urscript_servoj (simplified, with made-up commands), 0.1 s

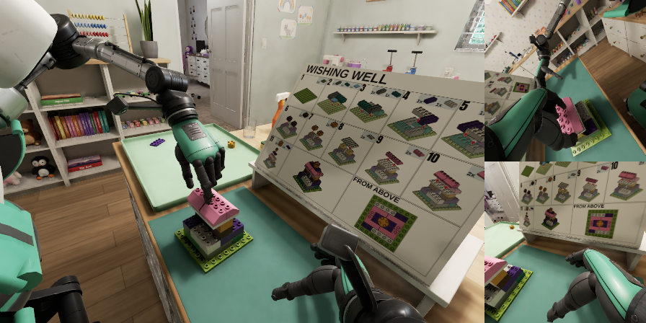R joints 92 108 -84 126 -52 33 -172, 463 -292 63, 0 70 -72, 100 0 0, 96, tips 15 -12 123, 21 106 124, 4 106 125, -13 107 122, -28 104 102. L joints 144 31 -110 115 132 -41 -26, 416 -70 127, 2 -3 -100, 6 100 -3, 35, tips 15 -12 124, 15 -81 126, 6 -44 74, -10 -41 65, -21 -39 59. Torso joints 101. Camera 222 -382 393, 63 62 -48, 72 -70 4
right: servoj([1.6134, 1.8926, -1.4622, 2.1921, -0.9021, 0.5804, -2.9943])
right: rq_move(0)
right: set_thumb([0.015, -0.012, 0.123])
right: set_index([0.021, 0.106, 0.124])
right: set_middle([0.004, 0.106, 0.125])
right: set_ring([-0.013, 0.107, 0.122])
right: set_little([-0.028, 0.104, 0.102])
left: servoj([2.5145, 0.5377, -1.9258, 2.0059, 2.3037, -0.7088, -0.4594])
left: rq_move(161)
left: set_thumb([0.015, -0.012, 0.124])
left: set_index([0.015, -0.081, 0.126])
left: set_middle([0.006, -0.044, 0.074])
left: set_ring([-0.010, -0.041, 0.065])
left: set_little([-0.021, -0.039, 0.059])
set_torso([0.101])

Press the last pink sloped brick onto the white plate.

left: servoj([2.5174, 0.5275, -1.9147, 1.9864, 2.3190, -0.7410, -0.4568])
left: rq_move(162)
left: set_ring([-0.010, -0.041, 0.066])
left: set_little([-0.021, -0.039, 0.060])
